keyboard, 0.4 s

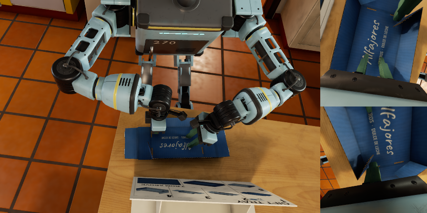R 62 915 520, 0 100 0, 6 0 -100, 0. L 196 925 489, -43 90 -3, -6 0 100, 30. Base. Camera 942, 7 82 57, 100 -9 0

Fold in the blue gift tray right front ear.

R> d4 r1 w5
